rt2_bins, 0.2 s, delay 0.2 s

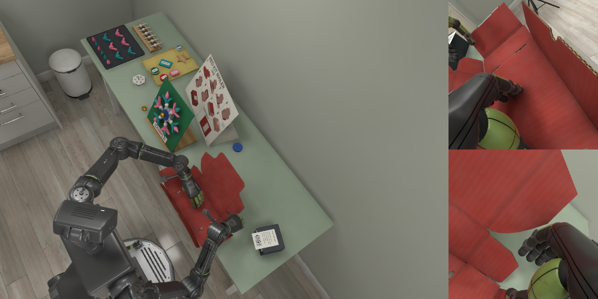R 549 -163 920, 5 0 -100, 100 5 5, 48, tips 15 15 125, 21 78 125, 3 78 125, -12 79 122, -28 81 109. L 470 77 865, 1 -2 -100, 2 100 -2, 96, tips 15 12 123, 21 -105 125, 5 -108 125, -12 -107 122, -28 -103 103. Base. Camera 171 -390 2444, 34 33 -88, 82 -57 10

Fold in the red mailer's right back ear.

0 127 128 124 128 128 128 127 128 128 128 128 128 128 128 128 128 128 128 128 128 128 128 128 128 128 128 128 128 0 127 130 126 128 128 128 128 128 128 128 128 128 128 128 128 128 128 128
